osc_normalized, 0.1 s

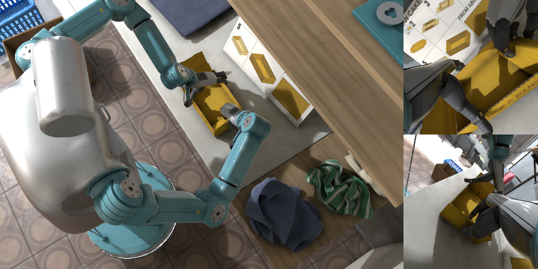R 498 -106 836, 0 9 -100, 2 100 9, 12, tips 15 28 124, 15 66 125, 6 44 75. L 500 33 837, 0 0 -100, -100 6 0, 96, tips 15 33 109, 21 -122 113, 4 -123 115. Base. Camera 173 -546 2155, 16 32 -93, 83 -55 -5

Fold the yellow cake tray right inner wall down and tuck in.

[0.002, -0.001, -0.003, -0.042, 0.001, 0.000, 0.76, 0.000, 0.013, -0.003, 0.000, 0.000, 0.000, 0.000, 0.000, 0.000, 0.000, 0.000, 0.000, 0.000, 0.000, 0.000, -1.00, 0.000, 0.000, 0.000, 0.000, 0.000, 0.000, 0.000, 0.000, 0.000, 0.000, 0.000, 0.000]
